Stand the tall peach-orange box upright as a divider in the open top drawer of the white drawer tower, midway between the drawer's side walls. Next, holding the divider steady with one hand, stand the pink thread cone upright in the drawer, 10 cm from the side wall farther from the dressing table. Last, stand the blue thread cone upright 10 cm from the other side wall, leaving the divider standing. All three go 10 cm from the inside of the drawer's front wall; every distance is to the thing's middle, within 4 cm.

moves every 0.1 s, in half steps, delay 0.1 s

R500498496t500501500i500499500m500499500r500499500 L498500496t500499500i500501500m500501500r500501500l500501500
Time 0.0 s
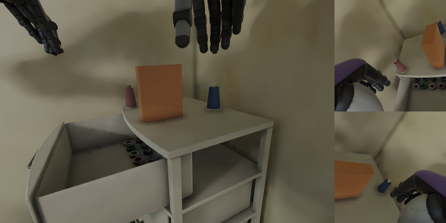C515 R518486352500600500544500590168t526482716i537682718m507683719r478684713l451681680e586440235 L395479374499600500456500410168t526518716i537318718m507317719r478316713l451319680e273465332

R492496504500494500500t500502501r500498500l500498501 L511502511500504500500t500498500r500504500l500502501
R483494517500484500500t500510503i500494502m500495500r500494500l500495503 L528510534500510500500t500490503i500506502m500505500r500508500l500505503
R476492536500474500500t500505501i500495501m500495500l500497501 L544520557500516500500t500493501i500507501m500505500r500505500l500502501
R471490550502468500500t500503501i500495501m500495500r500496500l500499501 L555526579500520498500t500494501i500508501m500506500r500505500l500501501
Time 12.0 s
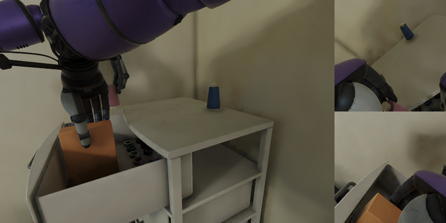C515 R425553379500600500456500590057t527538718i537621720m507621719r478619713l452619691e532466267 L432522431501600505409503459035t526448717i537386720m507387719r478392713l451388691e312484343

L432538436490504503500e465522482
L434542440490504503500e467518482
L441544446490504503500
Rt500505500 L455538459
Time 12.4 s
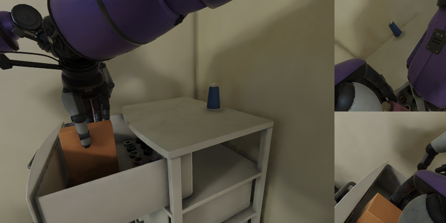C515 R425553379500600500456500590057t527538717i537621720m507621719r478619713l452619691e532466267 L418530417501600504408503461035t526448717i537386720m507387719r478392713l451388691e292489335

L472528474492502502500
L487514487
Rt500503499
hold
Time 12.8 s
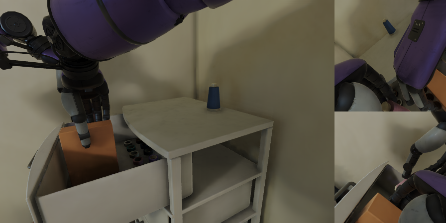C515 R425553379500600500456500590057t527538718i537621720m507621719r478619713l452619691e532466267 L413536412501600501408501462035t526448717i537386720m507387719r478392713l451388691e284491331

hold
Rt500502500
Rt500504500
Rt500505500 L496498498
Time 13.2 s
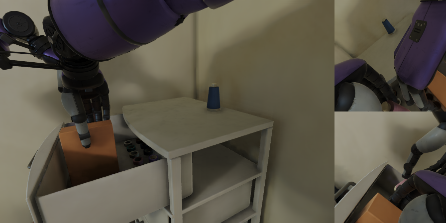C515 R425553379500600500456500590057t527537718i537621720m507621719r478619713l452619691e532466267 L413536412500600500407500462035t526448717i537386720m507387719r478392713l451388691e285491332

Rt500504500 L496500496
L498500496
Rt500503499
Rt500502499
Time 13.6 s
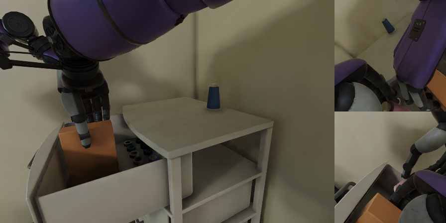C515 R425553379500600500456500590057t527538718i537621720m507621719r478619713l452619691e532466267 L413536412500600500407500462035t526448717i537386720m507387719r478392713l451388691e285491331

hold
Rt500502500 L498512498
Rt500504500 L498540498
Rt500505500 L498570498
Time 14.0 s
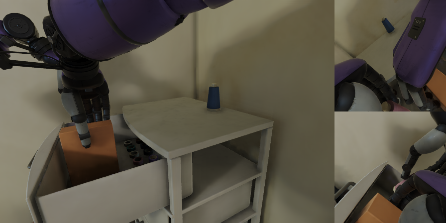C515 R425553379500600500456500590057t527537718i537621720m507621719r478619713l452619691e532466267 L413537412500600500407500462035t526448717i537386720m507387719r478392713l451388691e285491331

L500590500
Rt500503500 L500596502
L500594500m500506497
L500578498
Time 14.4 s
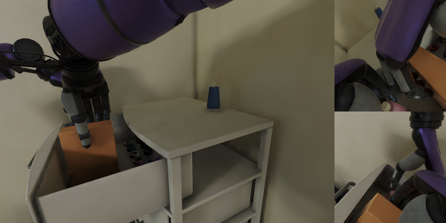C515 R425553379500600500456500590057t527538718i537621720m507621719r478619713l452619691e532466267 L413559412500600499407499462035t526448717i537386720m507387719r478392713l451388691e285499328

Rt500502499 L500558496
L498538498
L498528496
L498518498t501491498i500507498m500503499
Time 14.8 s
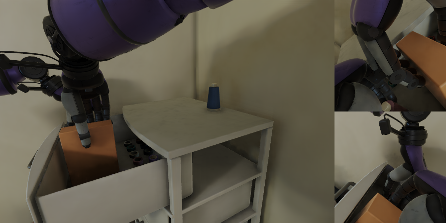C515 R425553379500600500456500590057t527537718i537621720m507621719r478619713l452619691e532466267 L413571412500600499407500462035t526448717i537387719m507388718r478392713l451388691e286504326

Rt500504500 L498508498t500499500i500500501m500500501
Rt500505500 L500502498t500501500i500498500m500498500r500498500l500498500
L500504496t500502500i500497500m500497500r500497500l500497500
Rt500504499 L500490498t500503499i500496499m500496499r500495500l500495500
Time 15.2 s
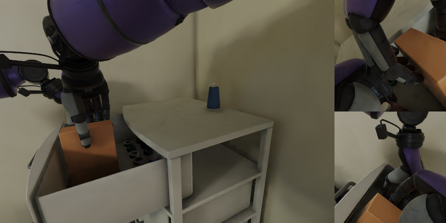C515 R425553379500600500456500590057t527538718i537621720m507621719r478619713l452619691e532466267 L413573413500600500407500462039t526450717i537385720m507386719r478391713l451387691e286505325

Rt500503499 L500464498t500508500i500493500m500492500r500488500l500488500
Rt500502500 L500430500t500516501i500486500m500485501r500485500l501482500e528476526
Rt500502500 L498408498t500513501r500484500l500483500
L496392498t500504500i500496500m500496500r500493500l500494499
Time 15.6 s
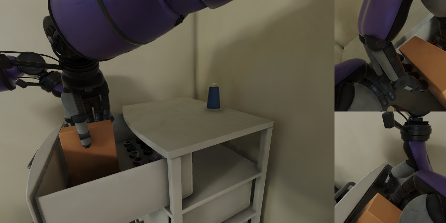C515 R425553379500600500456500590057t527537718i537621720m507621719r478619713l452619691e532466267 L414564413500600501408500462064t526463718i537373720m507373719r478376713l452370692e285502326

L492388500t500503500i500498500m500497500r500494500l500496500
Rt500501500i500499500 L486390505t500506500i500495500m500495500r500494500l500495500
R498500496t501500500i500500501r500499500 L479392511t500509500i500492500m500491500r500491500l500492500
Rt500498500i500502500m500502500r500502500l500502500 L473396516t500505500i500495500m500495500r500495500l500496500
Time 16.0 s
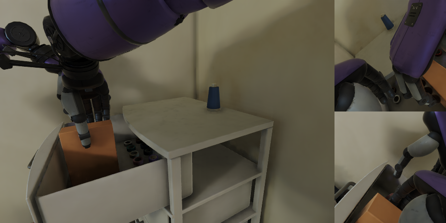C515 R425553379500600500456500590058t527537718i537621720m507621719r478619713l452619691e532466267 L412540414500600501408501462076t526469718i537367720m507367719r478366713l452362691e284494330

Rt500497500i500503500m500503500r500503500l500503500 L469400518t500509500i500491500m500491500r500491500l500492500
R498498496t500496500i500504499m500505500r500505500l500505500 L473416516t500506500i500494500m501495500r500495500l500494500
R498496496t500493500i500510500m500508500r500512500l500512500 L481438509t501508500i500493500m501492500r500493500l501493500
R498480496t500487500i500516500m500515500r500517500l500522500 L488464505i500496500m500496500l500496500
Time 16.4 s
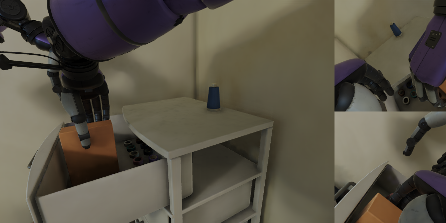C515 R425554379500600500456500590066t527533718i537625720m507626719r478624713l452624691e532466267 L406520417501600501407501462095t526478718i537358720m507358719r478357713l452353691e284486333

R498452496t500490500i500514500m500514500r500516500l500519500 L496484500
R500422496i500508499 Lt500501500
R502404492
R520404499500504498500
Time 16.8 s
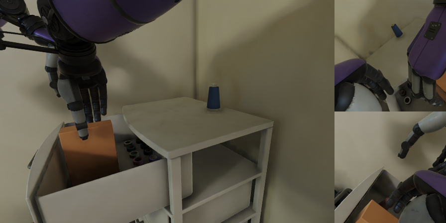C515 R425541379499600501456499590092t526522718i537641719m507641719r478642713l452645691e533461267 L405518418500600500407500462102t526482718i537354720m507354719r478354713l451350691e284484334

R549420513498510498500
R578444525496514500500t500501500i500499500m500499500r500499499
R596466532496516500500
R604478534498518500500
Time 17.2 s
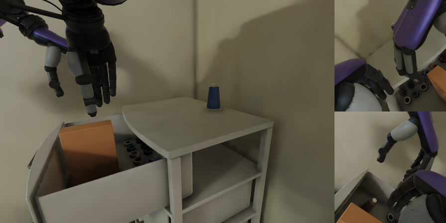C515 R437526383500600501464499593092t526523718i537641719m507641719r478641713l452645691e538450266 L405517418500600500407500462102t526482718i537354720m507354719r478354713l451350691e284484334

R600478532498518500500
R598478532500518500500t500501500i500499500l500499500
R596478534500518498500e506508498
R598478534500518498500t500502500m500499500r500499500e500508500 Le529498514
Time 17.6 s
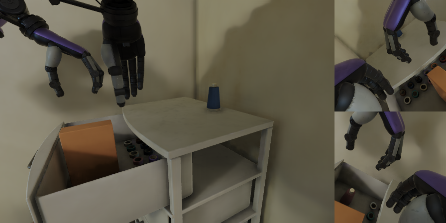C515 R460521391499600500477499597091t526523718i537640719m507640719r478641712l452645691e547447262 L405517418500600500407500462102t526482718i537354720m507354719r478354713l451350691e284484334

R596480530500518498500t500501500e500506500
R598476530502518498500
R596478528502518498500
R598474530502518498500t500502500i500499500l500499500
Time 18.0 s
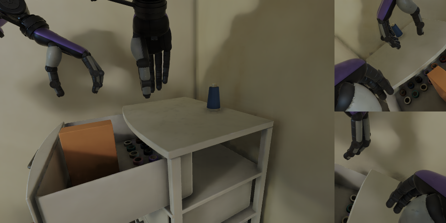C515 R482517399499600499490500600089t527524718i537640719m507640719r478640712l452644691e552446260 L405517418500600500407500462102t526482718i537354720m507354719r478353713l451350691e284483334

R600476530502518496500t500506499i500497500m500498500
R600480528502518498500t500502500i500499500m500499500r500499500l500498500
R598482528502518498500t500499500i500499500
R598480530504518498500
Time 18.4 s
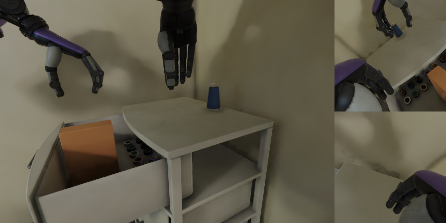C515 R505513407499600499504501600084t527527718i537638719m507638719r478640712l452643691e554443259 L405518418500600500407500462102t526482718i537354720m507354719r478353713l451350691e284483334

R596478532504518496500
R594480530504518496500t499500500m500499500r500499500
R592480526504518496500
R590484523504516496500
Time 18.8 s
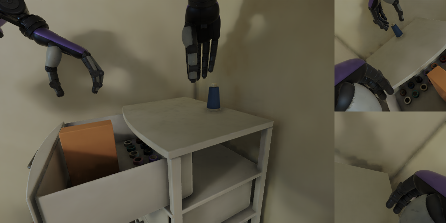C515 R527509415498600498517502599085t526526718i537638719m507638719r478639712l452642691e551441260 L405518418500600500408500462102t526482718i537354720m507354719r478353713l451350691e284483334

R573484518506512496500
R549486511
R530490506506504494500t501500500
R520494499
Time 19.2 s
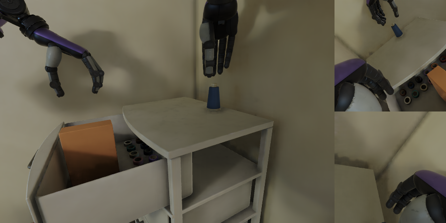C515 R541506420497600498523503597085t526526718i537638719m507638719r478639712l452642691e545439263 L405518418500600500408500462102t526482718i537354720m507354719r478353713l451350691e284483334

R508498494 L496498498
hold
hold
hold
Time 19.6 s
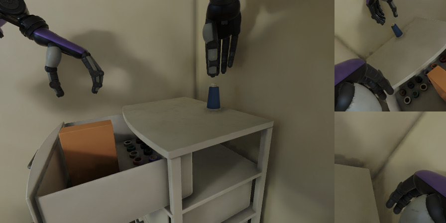C515 R546506422500600499525501597085t527526718i537638719m507637719r478639712l452642691e542439264 L405518418500600500407500462102t526482718i537354720m507354719r478353713l451350691e284483334

R477512485t500501500r500498500l500498500
R469534486t500505500i500497500m500498500r500496500l500496500
R471552488t500503500m500496500r500497500l500499500
R471556490502496500500t500504500m500498500r500496500l500496500
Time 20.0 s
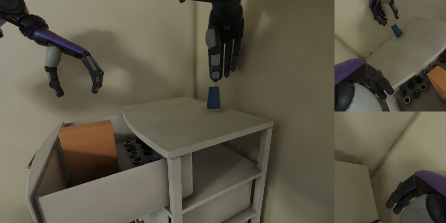C515 R549512421500600499527501596081t527529718i537636719m507636719r478636712l452639691e545441263 L405517418500600500407500462102t526482718i537354720m507354719r478353713l451350691e284483334

R471552490t500510499i500494500m500497500
R477542487t500501500i500499500m500499500r500497500
R479524487t500505500i500496500m500496500
R479514487t500501500i500497500r500497500l500498500
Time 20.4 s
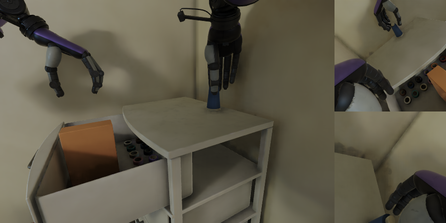C515 R548524421500600499526501596072t527534717i537632719m507633719r478632712l452636691e546448263 L405518418500600500407500462102t526482718i537354720m507354719r478353713l451350691e284483334

R475506487t500510500i500488500m500489500r500489500l500490500
R471500490t499510500i500488500m500488500r500488500l500489500
R469494492t499510500i500488500m500488500r500488500l500489500
R465494490t500509500i500488500m500488500r500488500l500489500
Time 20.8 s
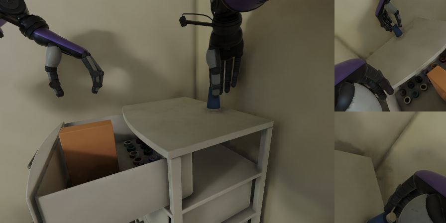C515 R549527421500600499527501596049t526544718i537620719m507620719r478621713l452626691e546449263 L405518418500600500407500462102t526482718i537354720m507354719r478353713l451350691e284483334

Rt500509500i500488500m500488500r500488500l500488500
Rt500499500i500499500m500500499r500495500l500493500
R471496488t501507498i499496498m500503499
R469492488t502516495i499492497m500501499
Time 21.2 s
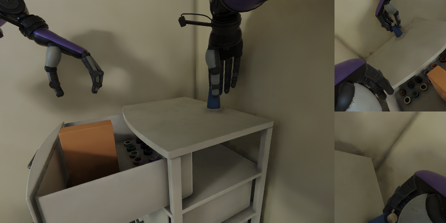C515 R549527421500600499527500596040t526547718i537614720m507612719r478609713l452614691e546449263 L405517418500600500407500462102t526482718i537354720m507354719r478353713l451350691e284483334

R465466488t502521494i499489497m500496499
R461442486
R451442479502496500500t502518496i499483496m500496499r500498500l500497500
R440460470500498500500
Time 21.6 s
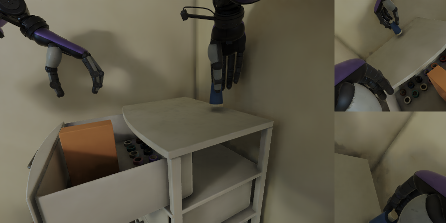C515 R551520421500600500529500596034t525553716i537616720m507610718r478610713l452614691e548447262 L405518418500600500407500462102t526482718i537354720m507354719r478353713l451350691e284483334

R436470466500498500500i499482495r500498500
R409474461498494502500t503518495i499482495m501497499r500498500
R385484451496492500500
R376490441496494500500e481510513
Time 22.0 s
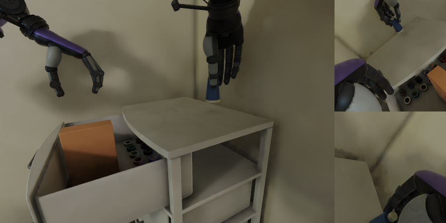C515 R543516414500600503533497594033t525552717i537616720m507609718r478607713l452611691e558443257 L405518418500600500407500462102t526482718i537354720m507354719r478353713l451350691e284483334

R380490437494498500500e475512516
R388494435492498502500
R398496436490500503500
R406500440488502503500
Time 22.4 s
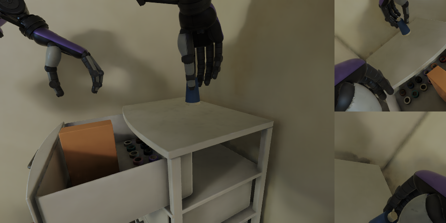C515 R520514401501600505534495594033t525552717i537616720m507609718r478607713l452611691e565441253 L405517418500600500407500462102t526482718i537354720m507354719r478353713l451350691e284482334

R410500441488504503500
R406504440490504503500
R406506438492504500500
R406508438492504500500
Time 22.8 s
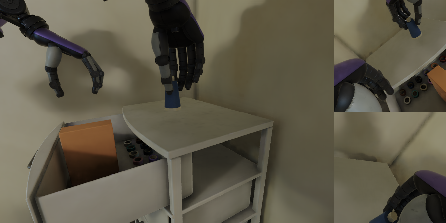C515 R500515388500600504539496592033t525552717i537616720m507609718r478607713l452611691e564438253 L405518418500600500407500462102t526482718i537354720m507354719r478353713l451350691e284482334

R408508437492504500500
R408512437492504500500
R408516437492506500500t504518496m500498500
R410520439492508500500
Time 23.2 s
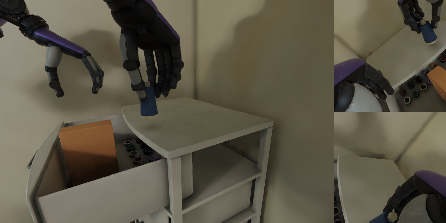C515 R483517376500600504543496590033t525552717i537616720m507609718r478607713l452611691e559437256 L405518418500600500407500462102t526482718i537354720m507354719r478353713l451350691e284482334

R408524441492506500500e442526532
R410530439492506498500e440534532
R414534437494508498500
R418534439496510500500
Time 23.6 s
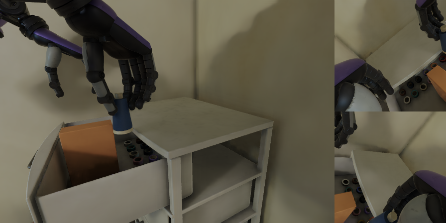C515 R462524361500600502550498587033t526552717i537615720m507608718r478607713l452611691e549440261 L405518418500600500407500462102t526482718i537354720m507354719r478353713l451350691e284483334

R426546440494510500500
R439548450494510500500
R454540465496508498500e459542517
R471530478496504498500e471552510
